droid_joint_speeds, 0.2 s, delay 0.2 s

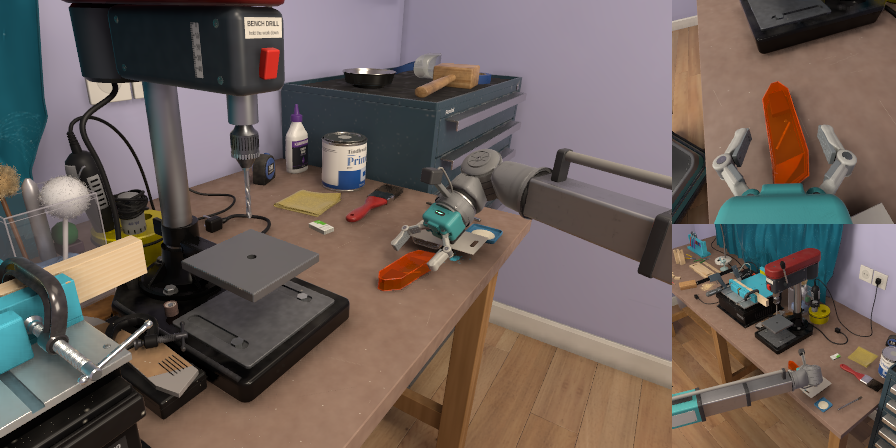R joints -23 158 158 56 -93 88, 711 451 789, -37 74 -56, 89 45 0, 70. Torso joints 399. Camera 96 685 1138, 90 -16 -41, -17 -99 2

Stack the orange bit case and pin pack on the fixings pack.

[-0.02, -0.002, -0.002, -0.09, 0.04, 0.00, 0.00, 0.000]
